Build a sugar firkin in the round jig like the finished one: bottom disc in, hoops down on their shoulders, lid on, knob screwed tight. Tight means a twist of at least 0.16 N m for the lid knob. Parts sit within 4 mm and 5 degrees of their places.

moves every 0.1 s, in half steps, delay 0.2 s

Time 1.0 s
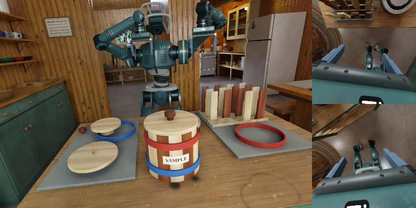C519 R477511527500600500401500514110e411486542 L564513492500600500401500514110e606467554

hold
B503500502
B512500506
B524501511
B537502517
B547503522
B555503526
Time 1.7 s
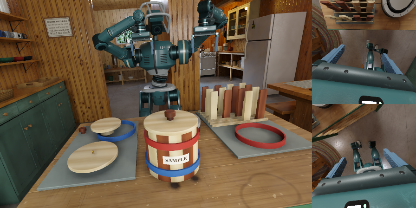C519 R479511520500600500401500512110e411486536 L566512488500600500401500512110e607467551

B561503529
B564503530
B565504531
B564504530
B560504529
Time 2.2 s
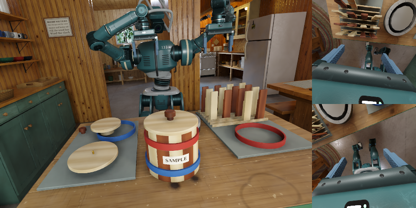C519 R486511486500600500400500502110e417486498 L576513463500600500400500501110e610468532

B554503526
B546502522
B536502517
B525501512
B512500506
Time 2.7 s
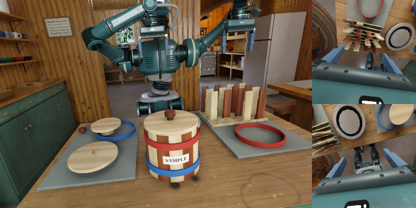C519 R498511454500600500400500491110e429486455 L590513440500600500400500491110e617468510

hold
hold
hold
hold
hold
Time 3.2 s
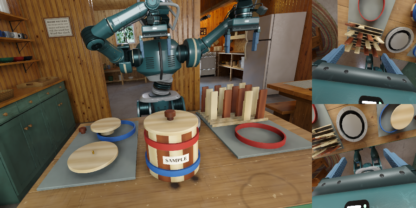C519 R499511452500600500400500490110e430486451 L591513439500600500401500490110e618467509

hold
hold
R496502498500504500500
R490502497500510500500e484488509
R484504494500518500500e474478516
R476504495500522500500e468474521
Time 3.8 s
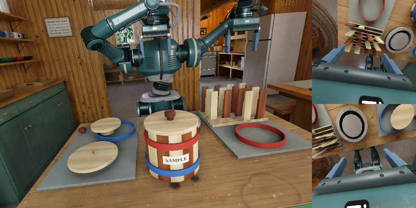C519 R499511452500600500400500491110e430486451 L591513439500600500401500490110e618467509

R470506492502528499500e462476522
R466508490503534500500e458476528
R465510489501538502500e461478528
R465510489500538500500
R463510490500538500500
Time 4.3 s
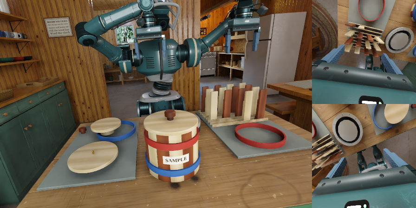C519 R491513449500600501402500518110e419479458 L591513439500600500401500490110e618468509

R463510490503540500500
R464510491503540500500
R464512491501538502500
R463512490500538500500e467502519
R463510490500540500500
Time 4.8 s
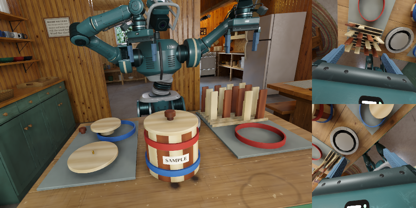C519 R482516447500600502413499549110e411480461 L591513439500600500401500490110e618468509

R461510491501540502500
R461510491501538502500
R462510488501538502500
R460508489501538502500
R463508490501538502500
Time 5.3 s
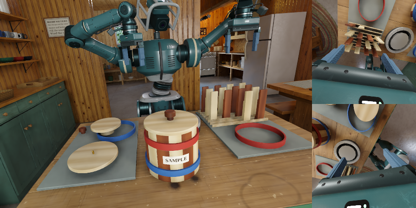C519 R472519445501600503436498577110e403482466 L591513439500600500401500490110e618467509

R463510490501538502500
R465510489501540502500
R463510487501540502500e480504520
R463510487501538502500
R463510490501538502500
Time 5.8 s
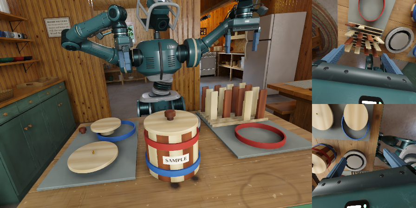C519 R462521442501600504468497595110e396485470 L591513439500600500401500490110e618467509

R461510491501538502500
R463512492501538502500
R464512491501540502500
R463510490501540502500
R463510490502538503500
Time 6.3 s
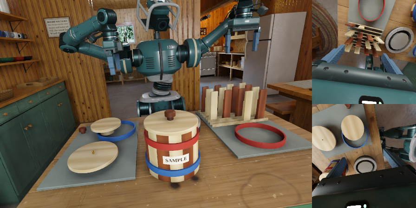C519 R452524439501600505503495600110e390487475 L591513439500600500401500490110e617468509

R461510491501538504500
R463510490500538503500e484504519
R462510488501538502500
R463510490501538502500
R463510490502540503500
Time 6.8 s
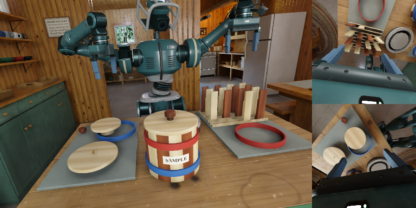C519 R442527436501600505539495592110e386490479 L591513439500600500401500490110e618468509

R463510490501540504500
R462512488500538503500
R462512488501538502500
R461510486501538502500
R461510486502538503500
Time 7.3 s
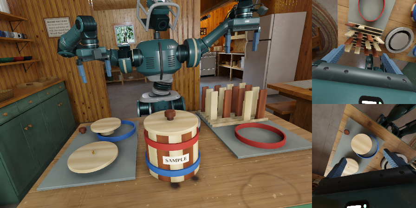C519 R431530433501600506572495569110e382493484 L591513439500600500401500490110e618468509

R462510488501538504500
R463512490501540504500
R463512492502540503500e492502513
R463510492501538502500
R463508490500538503500
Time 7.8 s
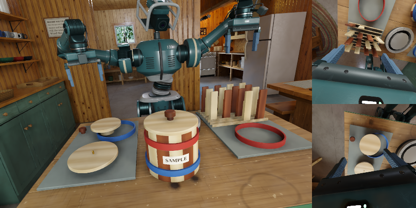C519 R422533430501600507591496542110e380496486 L591513439500600500401500490110e618468509

R465510489501538504500
R466510490502536503500
R470508492501530502500
R475506493500524503500
R482506496500518503500
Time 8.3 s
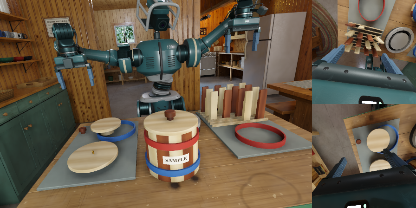C519 R412535427501600509600498508110e378497488 L591513439500600500401500490110e618467509

R489504498501514502500
R494502499
R499500498
hold
hold
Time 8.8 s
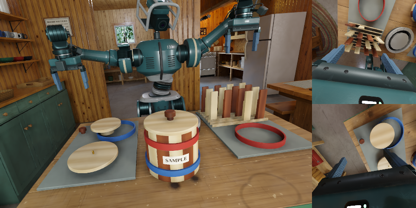C519 R408537426501600509600499492110e378498488 L591513439500600500401500490110e618467509

R500504500502504499500
R498508501502508496500
R495514504504514495500
R494520505507520493500
R495524506510526490500
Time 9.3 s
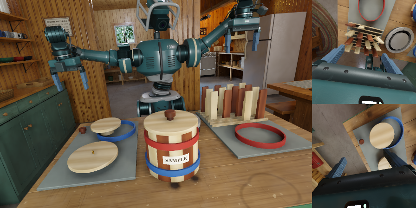C519 R408538426503599510599498488110e378498488 L591513439500600500401500490110e618467509

R495526506509530489500
R493530507511532487500
R492530506511534487500
R492532506512534486500
R492532506512534486500
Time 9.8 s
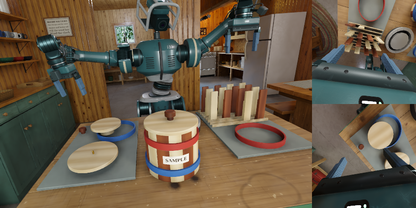C519 R406545428518597517591490459110e376502491 L591513439500600500401500490110e618467509

R492532506511534487500
R492530506511534487500
R494530505511534487500
R494530502509536486500
R494530502512536486500
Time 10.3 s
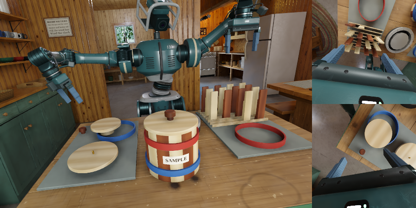C519 R404554429536592518572486432110e374506494 L591513439500600500401500490110e618467509

R492528503512534486500
R492528503511534487500
R492530503511534487500
R491530501511534487500
R491530501511534487500
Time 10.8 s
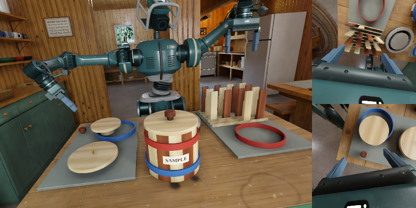C519 R402561430550585514547487413110e373509497 L591513439500600500401500490110e618467509

R491528501511534485500
R491528501511534485500
R491528501511532487500
R491528501510530490500
R491524501509528491500
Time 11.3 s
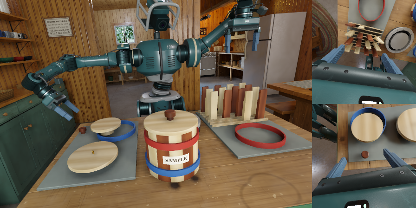C519 R400569430565576503513493401110e371513502 L591513439500600500401500490110e618467509

R493520500507524490500
R496514501504516492500
R497510500504510495500
R498504501502506499500
R500500500
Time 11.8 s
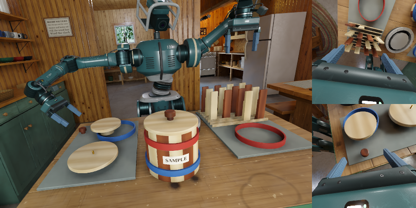C519 R398574430570571495493499400110e370514505 L591513439500600500401500490110e618467509

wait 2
R500500500
R503500500 B500499500
R506500501 B500497500
R508500501 B500495500
R513500501 B500493500
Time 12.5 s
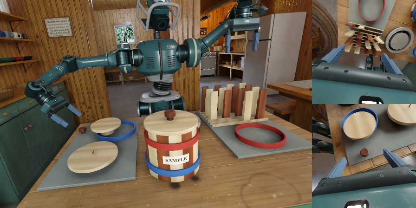C519 R398574430570571494492499400110e370515505 L591513439500600500401500490110e617467509

R518500502 B500491500
R521500502 B500490500
R522502504 B500489500
R524500502 B500487500
R527500503 B500485500
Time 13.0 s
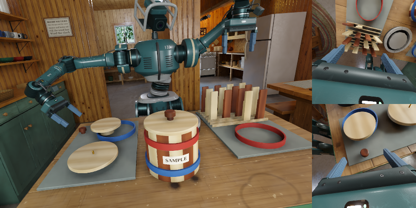C519 R398574430570571494492499400110e365515506 L586513438500600500401500490110e612467508

R530500503 B500485500
R531502502 B499484500
R532500504 B500484500
R532500504 B500484500
R531500502 B500484500
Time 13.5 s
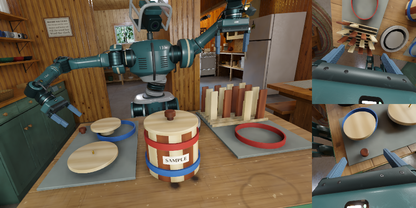C519 R398574430570571494492499400110e358515506 L579513438500600500401500490110e606467508

R531500502 B500484500
R530498503 B500485500
R527500503 B500486500
R527500503 B500487500
R524500502 B500488500
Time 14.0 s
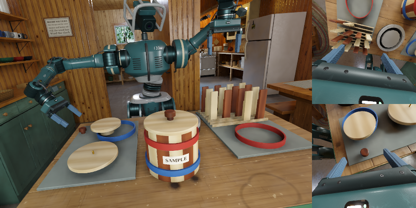C519 R398574430570571494492499400110e348515505 L570513437500600500401500490110e596467507

R520500503 B500490500
R517500503 B500491500
R513498501 B500493500
R510500500 B500495500
B500497500
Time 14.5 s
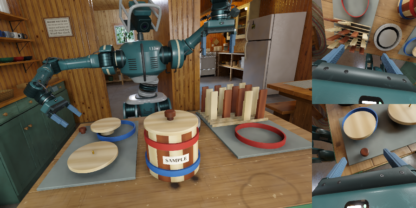C519 R398574430570571494492499400110e344515505 L565513436500600500401500490110e591467506

R503500500
hold
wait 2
L501498502
L504496502498498501500
L508494504497494502500
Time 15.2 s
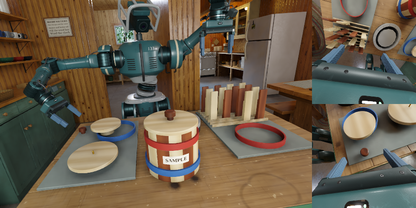C519 R398574430570571494492499400110e342515504 L563513436500600500401500490110e590467506

L514492505497492502500
L519488509495490504500e509500523
L521486512494488505500
L522484514492488506500e512504533
L525484514490486507500
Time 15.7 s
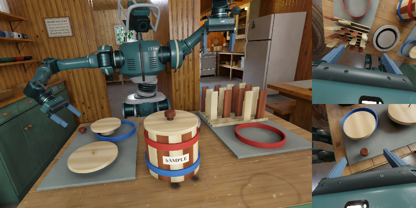C519 R397574430570571494492499400110e342515504 L566511437498600497401498484110e592468509

L527482517490484510500e518508542
L530482521488482511500
L528482522489480513500e518516546
L526484523489480515500
L525484521487480517500e520526548
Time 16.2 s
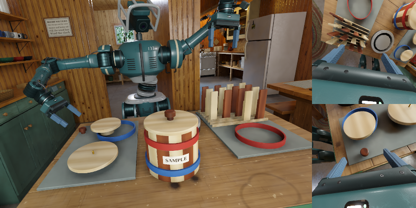C519 R397574430570571494492499400110e342515504 L573506442491599487405488471110e596470520

L524488522487480519500
L521488522486480522500e520538545
L517492520488482524500e519542543
L510492517486484525500e520548538
L503494515487486527500e521556529
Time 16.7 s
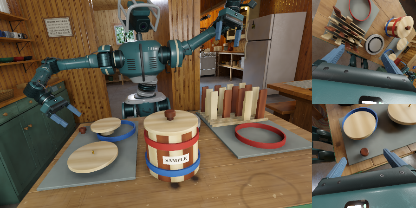C519 R398574430570571494492499400110e342515504 L580502448478594472416468457110e602479532

L497494512487488529500e519560523
L490494507488492531500
L480494502488494531500e515564504
L472494498489498530500
L464488494489502530500e511560485
